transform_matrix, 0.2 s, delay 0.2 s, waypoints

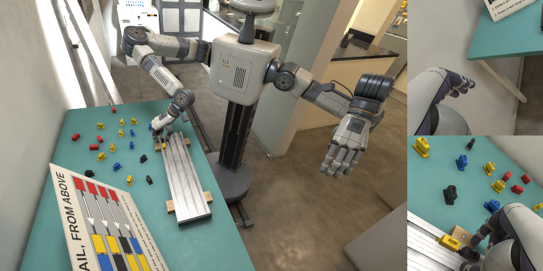R 489 -135 42, 0 0 -100, 75 -66 0, 15, tips 15 26 124, 15 69 126, 6 44 69, -10 41 62, -22 40 56. L 407 463 240, 0 0 -100, -100 0 0, 96, tips 15 12 123, 21 -106 124, 4 -106 125, -13 -107 122, -28 -104 102. Base. Camera 973 347 663, -66 -37 -66, -54 84 7
right matrix: 0.662 0.750 -0.001 0.489 0.750 -0.662 0.001 -0.135 0.000 -0.002 -1.000 0.042; gripper: 0.015; thumb: 0.015 0.026 0.124; index: 0.015 0.069 0.126; middle: 0.006 0.044 0.069; ring: -0.010 0.041 0.062; little: -0.022 0.040 0.056
left matrix: 0.001 -1.000 0.000 0.407 -1.000 -0.001 0.001 0.463 -0.001 0.000 -1.000 0.240; gripper: 0.096; thumb: 0.015 0.012 0.123; index: 0.021 -0.106 0.124; middle: 0.004 -0.106 0.125; ring: -0.013 -0.107 0.122; little: -0.028 -0.104 0.102
base: 0.000 0.000 0.000

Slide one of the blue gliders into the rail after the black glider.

right matrix: 0.662 0.750 -0.001 0.486 0.750 -0.662 0.001 -0.141 0.000 -0.002 -1.000 0.059; index: 0.015 0.068 0.126; middle: 0.006 0.044 0.073; ring: -0.010 0.040 0.066; little: -0.022 0.040 0.058
left matrix: 0.001 -1.000 0.000 0.408 -1.000 -0.001 0.001 0.463 -0.001 0.000 -1.000 0.240
